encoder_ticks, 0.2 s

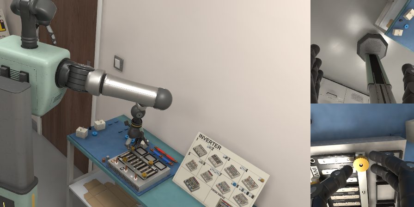R joints 69 76 -102 112 -61 -16 148, 367 -411 90, -1 -1 -100, 90 -43 -1, 28, tips 0 -24 144, 23 19 146, 0 21 146, -23 90 139. L joints 150 37 -119 113 -84 46 -114, 438 209 547, 0 0 -100, 0 -100 0, 126, tips 0 76 145, 23 -74 147, 0 -74 147, -23 -74 147. Torso joints 922. Base. Camera -1084 -878 1239, 84 22 -49, 33 -93 14
2833,2908,885,3317,1349,1862,3730,28,0,-24,144,23,19,146,0,21,146,-23,90,139,3758,2471,689,3336,1096,2571,752,126,0,76,145,23,-74,147,0,-74,147,-23,-74,147,922,0,0,2048

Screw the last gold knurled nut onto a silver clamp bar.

2834,2907,884,3316,1349,1862,3667,29,0,-24,145,23,22,147,0,22,146,-23,97,135,3758,2471,689,3336,1096,2571,751,126,0,76,145,23,-74,147,0,-74,147,-23,-74,147,922,0,0,2048
